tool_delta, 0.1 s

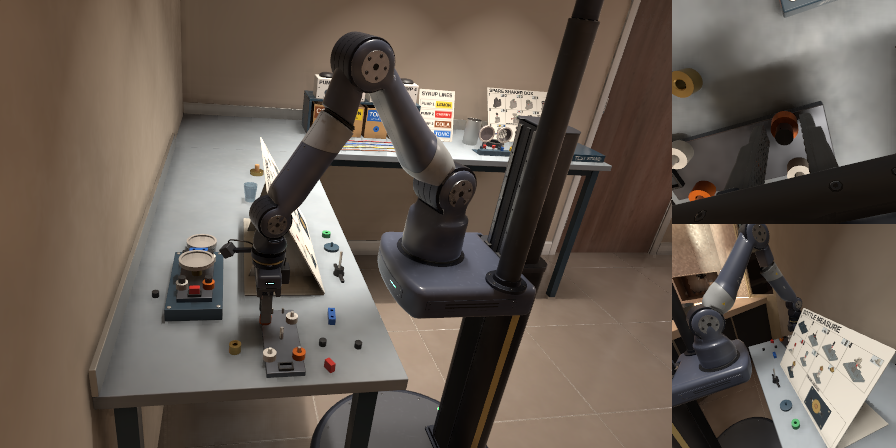R -83 636 877, 0 100 0, -20 0 98, 32. Base. Camera 676, 5 43 90, 99 -11 0

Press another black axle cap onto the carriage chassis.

R499500496 B500500500
